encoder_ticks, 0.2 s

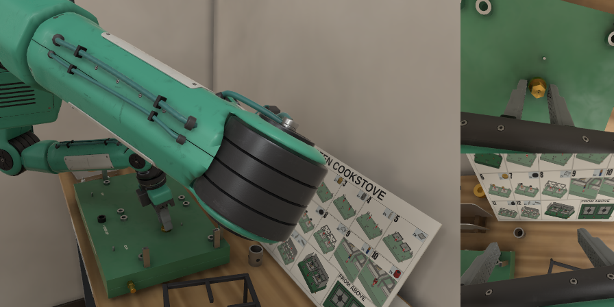R joints 58 65 -89 133 -152 67 -107, 480 -254 276, 54 7 -84, 13 -99 0, 110. L joints -4 2 -46 107 -10 -94 44, 352 -13 85, 20 0 -98, -1 -100 0, 30. Torso joints 888. Base. Camera 32 -901 717, 45 79 -42, 87 -48 3
2707,2786,1038,3563,324,2808,830,110,1998,2074,1522,3269,1935,977,2553,30,888,0,0,2048

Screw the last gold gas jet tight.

2707,2786,1038,3563,324,2809,831,110,2015,2053,1551,3249,1984,923,2529,30,888,0,0,2048
